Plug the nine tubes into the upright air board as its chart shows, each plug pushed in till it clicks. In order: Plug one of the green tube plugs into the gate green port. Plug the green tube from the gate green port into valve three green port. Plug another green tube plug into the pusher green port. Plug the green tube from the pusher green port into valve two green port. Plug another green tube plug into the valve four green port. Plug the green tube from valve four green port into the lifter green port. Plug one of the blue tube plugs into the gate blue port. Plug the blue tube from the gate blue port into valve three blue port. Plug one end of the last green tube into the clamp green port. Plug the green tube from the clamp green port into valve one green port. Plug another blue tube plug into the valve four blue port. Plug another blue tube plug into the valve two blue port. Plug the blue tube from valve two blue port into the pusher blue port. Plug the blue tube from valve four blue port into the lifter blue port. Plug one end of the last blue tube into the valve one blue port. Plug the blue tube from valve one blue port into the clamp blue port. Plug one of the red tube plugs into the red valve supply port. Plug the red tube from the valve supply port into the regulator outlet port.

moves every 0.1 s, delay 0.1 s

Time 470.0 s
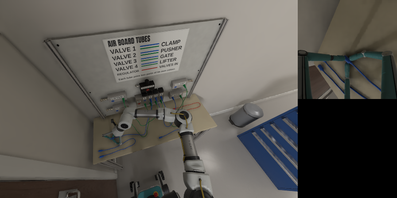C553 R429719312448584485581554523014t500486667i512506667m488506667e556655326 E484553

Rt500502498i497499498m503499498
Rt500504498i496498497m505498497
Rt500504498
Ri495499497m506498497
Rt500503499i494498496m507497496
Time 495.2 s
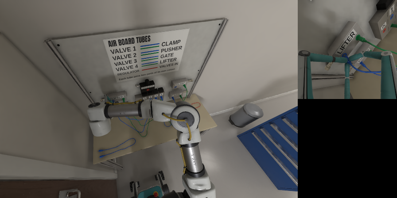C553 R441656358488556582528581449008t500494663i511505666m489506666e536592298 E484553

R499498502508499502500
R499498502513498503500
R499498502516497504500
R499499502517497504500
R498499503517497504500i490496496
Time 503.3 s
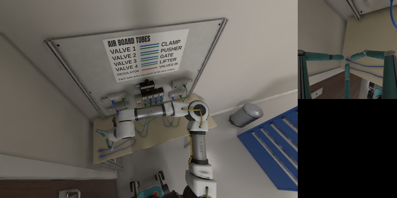C553 R430685305437577509576564489024t500482668i516509667m484509668e561621319 E484553

R488526483500477496500
R488526483500477496500
R488526483500477496500
R488526483501477495500
R488525483502478496500e477526504
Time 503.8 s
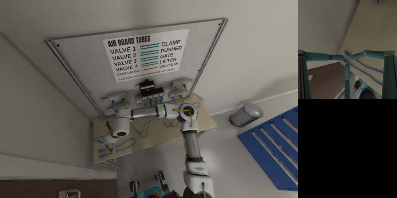C553 R426696297443581489580558515024t500482668i516509667m484509668e554635324 E484553

R491517487501484497500e482517502
R495509492
hold
hold
hold
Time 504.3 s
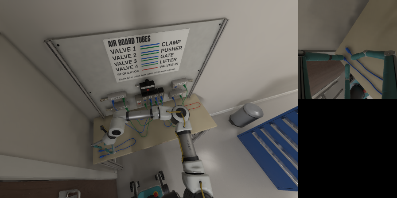C553 R423703292450584479578555532024t500482668i516509667m484509668e547641324 E484553

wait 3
R500500499
hold
hold
R491512497501498500500
R483524495501497500500
R477533494501496499500
R477533494501496500500
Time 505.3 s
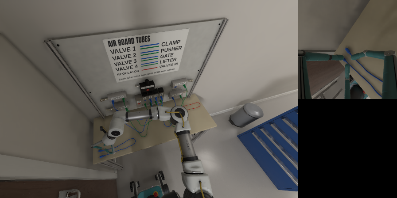C553 R421707292450584478577555533024t500482668i516509667m484509668e545643325 E484553

R481527495501497500500
R486520495
R490514496500499500500
R493511496
R495507498
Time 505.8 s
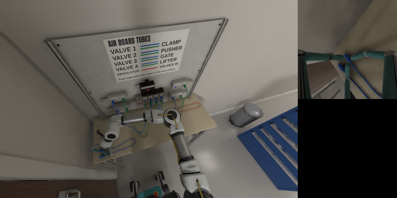C553 R415717290451584477576554537024t500482668i516509667m484509668e537649324 E484553

hold
Rm500501500
hold
hold
Ri501501501m501501501
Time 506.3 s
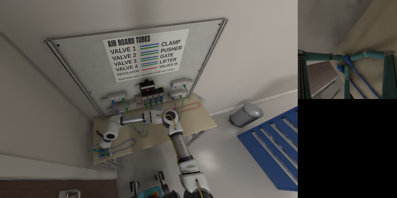C553 R413719290452584476576554537023t500482668i515509667m484508667e535651324 E484553

hold
Rt500505500i497498501m504499501
R499503498i496498501
Rt500506500
Rt500506499i496498500m505499500
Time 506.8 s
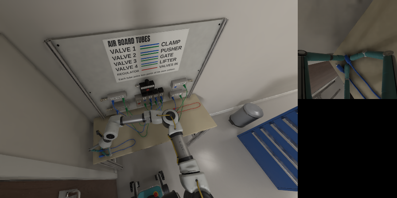C553 R413719290452584476576554537018t500486668i513507667m485507667e535651324 E484553

Rt500500499i496498500m504499500
R499504499i499500500m505499500
Rt500502499i498499499m501500500
Rt500506498i495498497m505499498
hold
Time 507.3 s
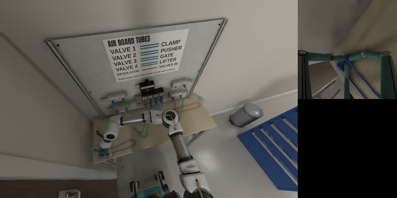C553 R413719290452584476576554537013t500487667i511505668m487505667e535651324 E484553

hold
Ri494497496m506499497
Rt500504499i493496496
Rt500504498i493496495m507498497
Rt500505498i492495495m508498497
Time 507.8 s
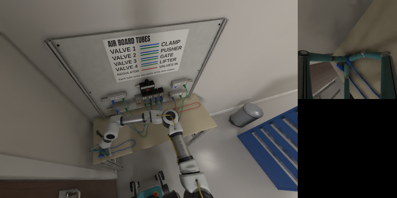C553 R413719290451584476576554537011t500490665i510506668m488505666e535651324 E484553

hold
Rt500505498i490495494m509498496
R499503499
hold
hold
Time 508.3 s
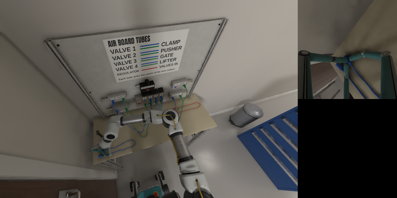C553 R413719290451584477576554537008t500494663i510506668m488503666e535651324 E484553

hold
hold
hold
hold
R499501503
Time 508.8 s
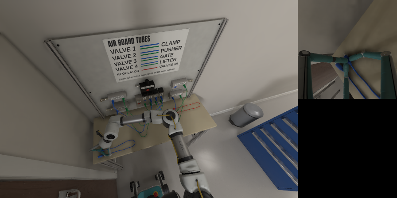C553 R413719290451584477576554537007t500495662i510506668m488502666e535651324 E484553

R499500508
R499499514
R499499517
R499499517t500502501i490494494m510499496
R499500516
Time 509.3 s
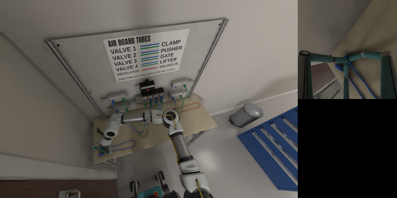C553 R413719294451584477576554537007t500495662i510506668m488502666e536651324 E484553

R499500511
Rt500503499i489494493m511498495
hold
hold
hold
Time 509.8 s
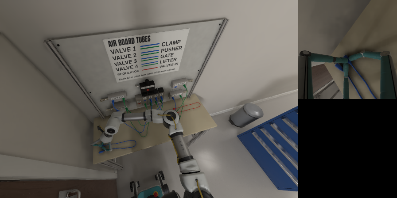C553 R413719298451584476576554537006t500496663i511505668m488502667e537653324 E484553

hold
Rt500502501
Rt500499502i491496494m508500496
Rt500492504i498500497m502503499
Rt500486505i504503499m497506501
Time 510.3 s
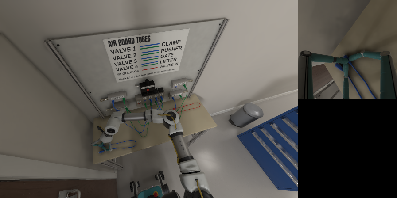C553 R413719298451584476576554537006t500496662i511505669m488502667e537653324 E484553

Rt500486505i505504499m496507501
Ri506504500m496508501
Ri503502500m496507501
Rm497506501
Rm498506502
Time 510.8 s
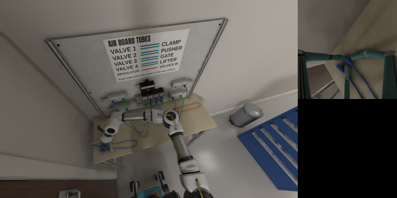C553 R413719298452584476576554537024t500481668i516509667m485508667e537653324 E484553

Rm498505502
R500500498
hold
R500500499
R500500499501505501500
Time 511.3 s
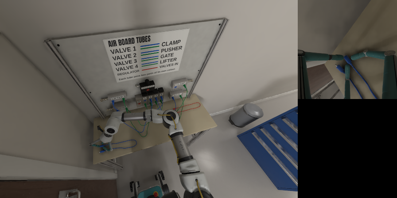C553 R413718298452584476576554536025t500481668i516509667m484509667e537652324 E484553

R500500499501511501500
R500500498501517501500m499503502
R500500497500519500500e503479499
R499502497500517500500m499501502
R499504498500513501500m499500501
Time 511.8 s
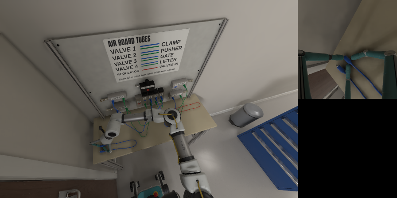C553 R413718299448584485581554523025t500481668i516509667m484512668e538648324 E484553

R499505498
R499504498501504501500m499500501
R498504498501502500500m499500502
hold
Ri499500500m498500502
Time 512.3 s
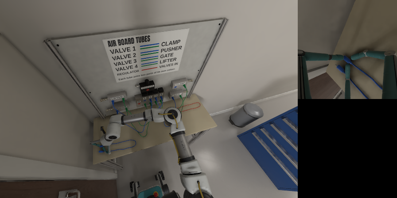C553 R413718299447584490583554515024t500481668i516509667m485510667e537644323 E484553

R498503498
Rt500505500i496498501m503498501
R498504498
Rt500505499i496498500m504498500
Rt500505500i496498500m505498500
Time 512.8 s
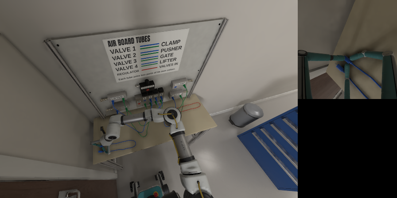C553 R413719299447584490583554515017t500486668i513507667m486507668e537643323 E484553

Rt500501500i496498500
Ri499500500m505499500
Rt500502499i498499499m502500499
Rt500505498i495497497m506499497
hold
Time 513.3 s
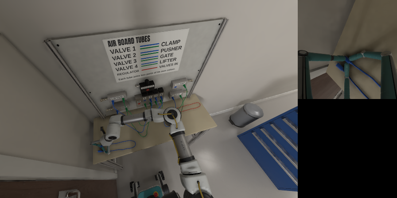C553 R412719299447584490583554515013t500487667i511506668m488505667e537643323 E484553

hold
Rt500504498i494497496m506498497
hold
Rt500504498i492497496m508497496
R499503499
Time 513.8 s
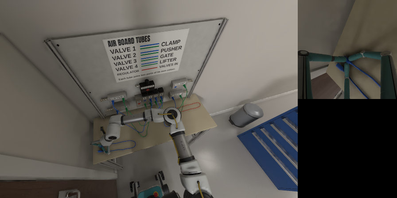C553 R412719299447584490583554515010t500490665i511505667m488505667e537643323 E484553

Rt500505498i491496495m510497495
hold
hold
R499497499
R499491499i490496494m511496494
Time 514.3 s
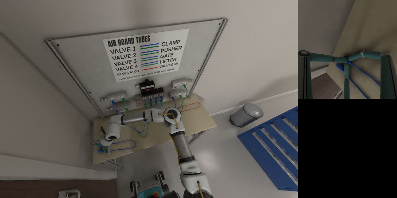C553 R413719299447584490583554515008t500493663i510504667m488505667e537643323 E484553

R499483499
R500476498501501501500t500503499
R503471498502504501500
R505468498504508502500
R508468498506513502500e508457491
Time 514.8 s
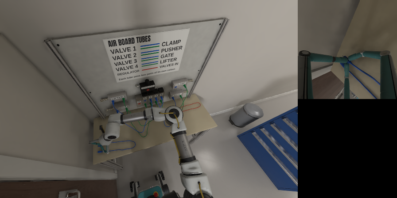C553 R413711299446584493583554514007t500494663i511503667m488505667e538639323 E484553

R510468498508517503500
R512469498510520502500
R513470499510521502500
R516469500511521501500
R521468501510521501500
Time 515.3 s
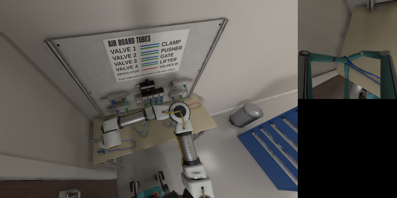C553 R418698301444581516582557500007t500494663i511503667m488505667e540619317 E484553

R530465502510520501500
R538464502509519500500e517455474
R545462503509518500500e524457473
R549461504509517499500
R550461504509517499500
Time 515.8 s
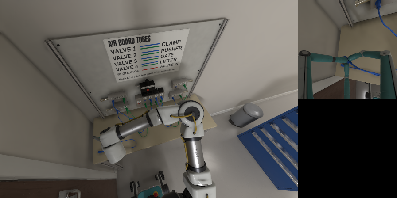C553 R433684304451576541579559485007t500494663i511503667m488505667e544599306 E484553

R550462505508517498500
R550466508508517498500e528473475
R550470513508517497500e528477477
R550477519508517497500e527484483
R550483524508517497500e527498497
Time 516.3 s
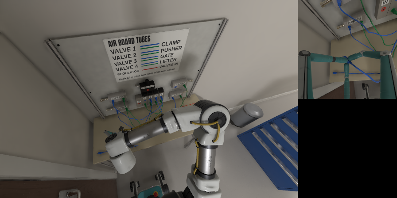C553 R454669310464571560575560474007t500494663i511503667m488505667e556586296 E484553

R550487528508517497500e526504502
R550489530508516497500e525504501
R549489530508516497500e525507504
R548490530508516496500e523511508
R545495533507516496500e519512509
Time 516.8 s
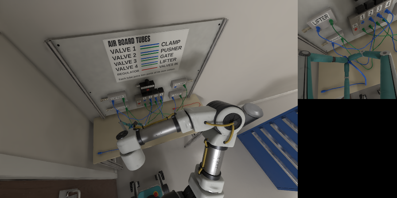C553 R476664323481565574570561464007t500494663i511503667m488505667e567586295 E484553

R540499538507515496500e514510506
R534504541506514496500e509509506
R528508543506514496500e503509508
R524512546506513496500e498511511
R523514547506513496500e496511512
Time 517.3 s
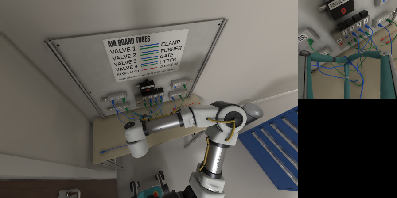C553 R492665340501559581565561455007t500494663i511503667m488505667e573589297 E484553

R521514547506512496500
R518515545505511496500
R511516541503508497500
R504517536502505498500
R498517532
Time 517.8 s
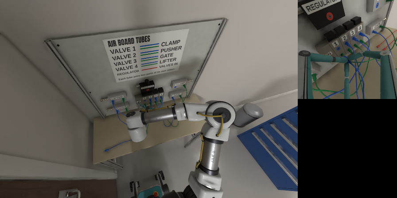C553 R501671359516553583561561449007t500494663i511503667m488505667e570594302 E484553

R494517527
R494512519501500500500
Rm511496494
R498501502
hold
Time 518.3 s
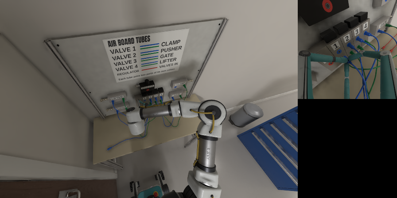C553 R499676368518552583560561449007t500494663i511503667m488505667e567599307 E484553

hold
hold
R498498501506501502500e494499500
R496497504511502503500
R495497507515503504500
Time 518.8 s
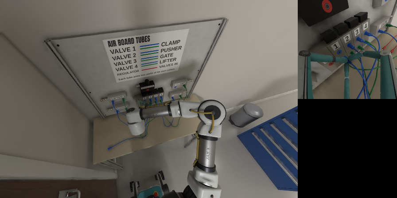C553 R499676369517550585559564451007t500494663i511503667m488505667e566599307 E484553

R494498508516503503500
R495498507512502502500
R496498506507501501500
R497498505
R498498504
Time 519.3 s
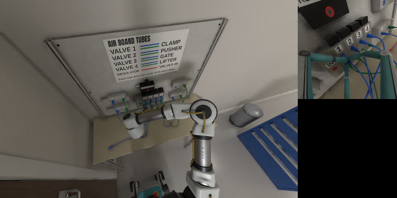C553 R498675373518536591555573460007t500494663i511503667m488505667e560600308 E484553

R498499503
R498499502
Rt500502500
hold
hold
